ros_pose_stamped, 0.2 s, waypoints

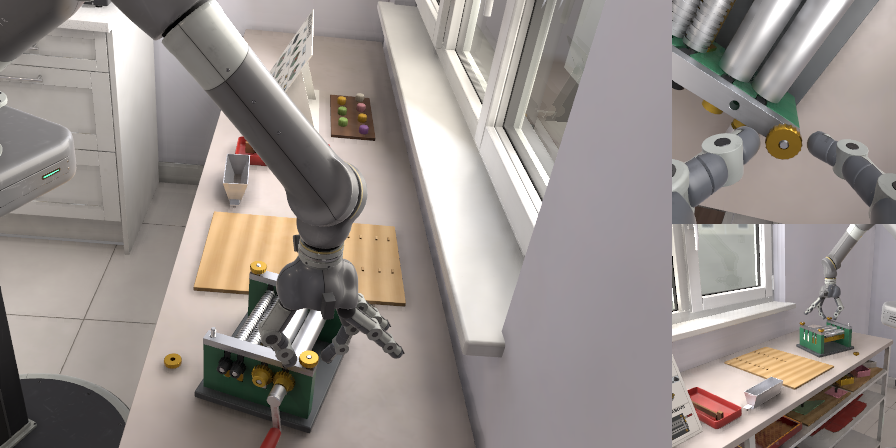R 662 84 148, 0 0 -100, 75 67 0, 37, tips 0 -31 176, 30 124 157, 0 29 178, -30 125 157. Base. Camera 961 -597 858, -32 78 -54, 89 44 10
pose: {position: {x: 0.6618, y: 0.0843, z: 0.1476}, orientation: {x: 0.408, y: 0.913, z: 0.000, w: 0.000}}
gripper: {position: 0.0365}
thumb: {thumb_x: 0.0000, thumb_y: -0.0311, thumb_z: 0.1756}
index: {index_x: 0.0303, index_y: 0.1245, index_z: 0.1572}
middle: {middle_x: 0.0000, middle_y: 0.0287, middle_z: 0.1783}
ring: {ring_x: -0.0303, ring_y: 0.1250, ring_z: 0.1565}
base: {forward: 0.0000, left: 0.0000, turn_left: 0.000}

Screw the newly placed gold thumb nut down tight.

pose: {position: {x: 0.6619, y: 0.0844, z: 0.1475}, orientation: {x: 0.197, y: 0.980, z: 0.000, w: 0.000}}
gripper: {position: 0.0370}
thumb: {thumb_x: 0.0000, thumb_y: -0.0321, thumb_z: 0.1756}
index: {index_x: 0.0303, index_y: 0.1244, index_z: 0.1573}
middle: {middle_x: 0.0000, middle_y: 0.0289, middle_z: 0.1782}
